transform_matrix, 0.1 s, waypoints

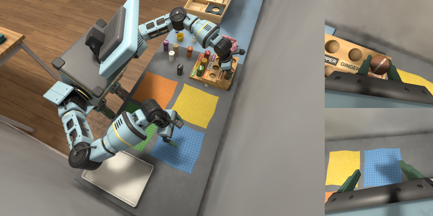R 618 -122 223, 48 13 -87, 26 -97 0, 110. L 718 406 128, 46 11 -88, 22 -97 0, 41. Base. Camera 692 -337 927, -25 37 -89, 87 49 -4
right matrix: 0.836 0.261 0.483 0.618 0.226 -0.965 0.130 -0.122 0.500 0.000 -0.866 0.223; gripper: 0.110
left matrix: 0.857 0.224 0.463 0.718 0.197 -0.975 0.106 0.406 0.475 0.001 -0.880 0.128; gripper: 0.041
base: 0.000 0.000 0.000

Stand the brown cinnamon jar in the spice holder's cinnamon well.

right matrix: 0.840 0.259 0.477 0.617 0.224 -0.966 0.129 -0.122 0.494 -0.001 -0.870 0.223
left matrix: 0.861 0.225 0.457 0.718 0.200 -0.974 0.103 0.406 0.468 0.003 -0.884 0.125; gripper: 0.031
base: 0.001 -0.001 0.000
